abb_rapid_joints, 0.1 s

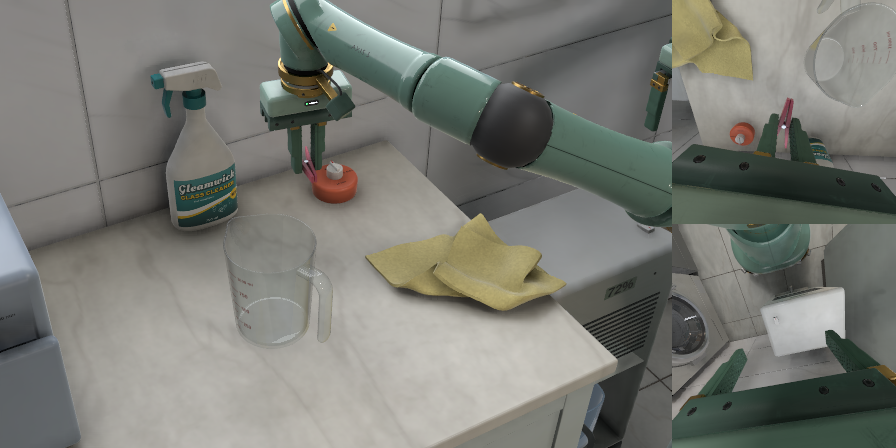R joints 137 13 -89 116 -95 102 -109, 377 6 935, 0 0 -100, 0 100 0, 110. L joints 7 121 4 66 160 -114 9, 468 621 991, 0 0 -100, 18 98 0, 17. Torso joints 138. Camera -478 1116 1750, 67 -39 -63, -49 -87 1
T_ROB_R: MoveAbsJ [136.8,12.5,-88.7,116.2,-94.6,102.2,-109.0], vmax, fine, tool0;
T_ROB_R: g_MoveTo 110.0;
T_ROB_L: MoveAbsJ [7.3,121.2,3.7,66.2,159.8,-114.1,8.9], vmax, fine, tool0;
T_ROB_L: g_MoveTo 16.6;
Set_torso [138.4];

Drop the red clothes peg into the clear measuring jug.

T_ROB_R: MoveAbsJ [136.9,12.4,-88.7,116.2,-94.6,102.3,-109.0], vmax, fine, tool0;
T_ROB_L: MoveAbsJ [8.2,119.9,4.4,61.6,160.1,-119.1,12.0], vmax, fine, tool0;
T_ROB_L: g_MoveTo 15.4;
